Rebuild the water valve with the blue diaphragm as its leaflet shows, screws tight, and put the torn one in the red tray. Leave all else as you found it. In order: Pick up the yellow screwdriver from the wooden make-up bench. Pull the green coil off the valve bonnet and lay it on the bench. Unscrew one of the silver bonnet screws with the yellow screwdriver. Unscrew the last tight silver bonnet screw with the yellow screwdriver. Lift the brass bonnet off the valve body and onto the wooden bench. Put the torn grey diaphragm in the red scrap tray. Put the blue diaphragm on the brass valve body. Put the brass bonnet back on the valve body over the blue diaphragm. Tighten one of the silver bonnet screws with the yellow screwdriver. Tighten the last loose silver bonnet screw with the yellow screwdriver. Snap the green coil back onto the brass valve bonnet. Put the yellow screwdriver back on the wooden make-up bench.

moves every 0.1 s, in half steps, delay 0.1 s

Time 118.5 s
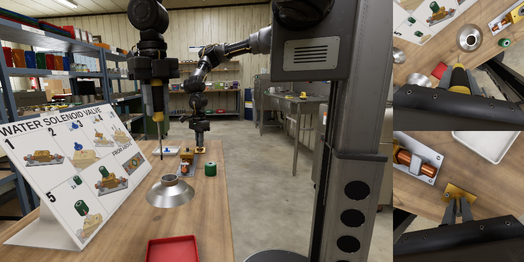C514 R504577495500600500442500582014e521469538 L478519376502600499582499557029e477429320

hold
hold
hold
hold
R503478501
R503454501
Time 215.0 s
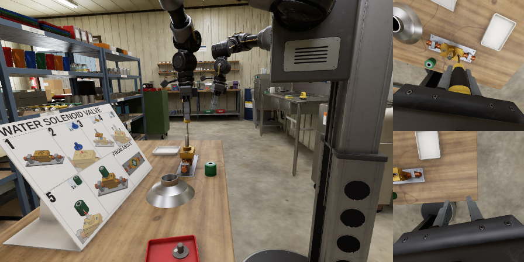C514 R522536521475597499494500600038e564447573 L492536458501600501500499600029e481426411

L502510499499502498500
hold
hold
L502494499
L502482499499492498500
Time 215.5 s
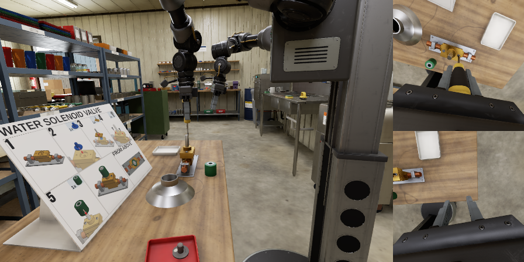C514 R522536521476597499494500600038e564447573 L492536458500600500501500600029e482426411

L502482499499452498500
L500492500500408500500
L500498500500386500500
L498500501500384500500
L499500503501382502500
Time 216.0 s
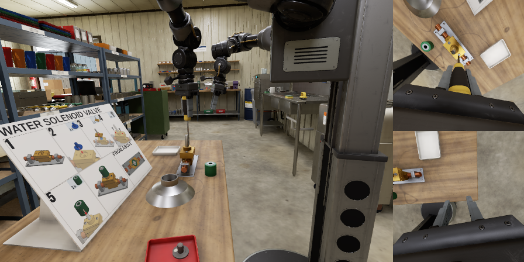C514 R522536521476597498494500600038e564447573 L492534458501600501439500579029e479428409

L499500503501382502500
L500500500500384500500e492520497
L499502498500382500500
L499502498500384500500
L500500500500382500500
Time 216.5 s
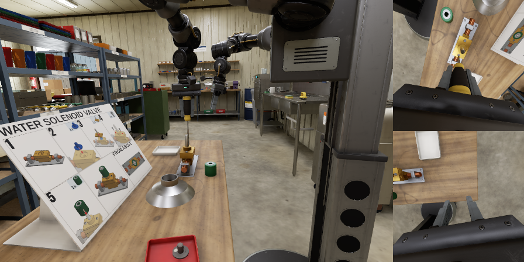C514 R522536521476597498494500600038e564447573 L492534459499600501402500482029e476435407

L500500500498382501500
L499500498498382501500
L499500498501382502500e501502502
L499500498501382502500e504494505
L501500497500382500500e504494505
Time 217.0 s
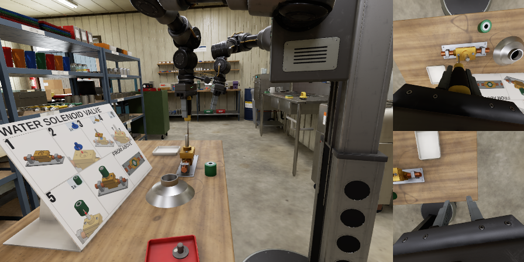C514 R522536521476597498494500600038e564447573 L492534458498600500471499404029e474440406

L501500497500384500500e500498500
L499500498500382500500
L499500498500382500500e500500500
L499500498500382500500e500498500
L502500499500384500500e499496498
